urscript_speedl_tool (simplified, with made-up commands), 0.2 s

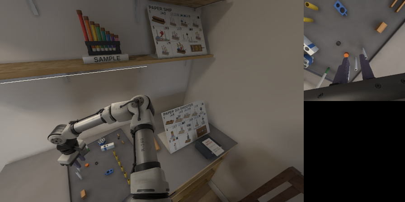R -385 568 294, 0 100 0, -7 0 -100, 25. Base. Head 0 31. Camera 697, 0 52 85, 100 0 0

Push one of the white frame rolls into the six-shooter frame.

speedl(in_tool([-0.088, 0.104, 0.000, 0.00, 0.00, -0.32]), a=5)
rq_move(196)
set_base([0.000, 0.000, 0.00])
set_head([0.00, 0.00])
